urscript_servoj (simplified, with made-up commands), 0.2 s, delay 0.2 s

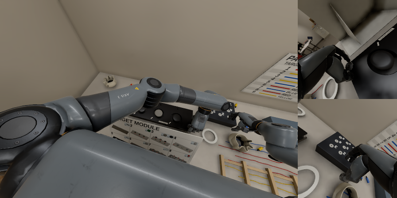R joints 38 104 -90 118 -2 -17 102, 451 -400 106, 0 1 -100, 100 2 0, 52, tips 17 12 124, 27 81 124, 6 81 125, -13 40 67. L joints 75 -11 -86 47 112 -87 -116, 379 -177 57, 0 0 -100, 100 -7 0, 24, tips 17 -19 123, 26 -74 125, 6 -44 73, -13 -40 65. Torso joints 743. Base. Head 17 57. Camera 116 20 684, 52 16 -84, 29 -96 0
right: servoj([0.6607, 1.8147, -1.5704, 2.0628, -0.0353, -0.2906, 1.7716])
right: rq_move(117)
right: set_thumb([0.017, 0.012, 0.124])
right: set_index([0.027, 0.081, 0.124])
right: set_middle([0.006, 0.081, 0.125])
right: set_ring([-0.013, 0.040, 0.067])
left: servoj([1.3077, -0.1975, -1.5036, 0.8240, 1.9524, -1.5206, -2.0250])
left: rq_move(192)
left: set_thumb([0.017, -0.019, 0.123])
left: set_index([0.026, -0.074, 0.125])
left: set_middle([0.006, -0.044, 0.073])
left: set_ring([-0.013, -0.040, 0.065])
set_torso([0.743])
set_base([0.000, 0.000, 0.0000])
set_head([0.2994, 1.0004])

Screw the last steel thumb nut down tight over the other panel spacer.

right: servoj([0.6569, 1.8123, -1.5687, 2.0592, -0.0432, -0.2894, 1.7786])
right: rq_move(118)
right: set_thumb([0.017, 0.013, 0.124])
right: set_ring([-0.013, 0.040, 0.068])
left: servoj([1.2736, 0.0073, -1.5063, 1.0923, 1.9827, -1.2513, -1.6315])
left: set_thumb([0.016, -0.019, 0.123])
left: set_middle([0.006, -0.044, 0.075])
left: set_ring([-0.013, -0.040, 0.067])
set_torso([0.744])
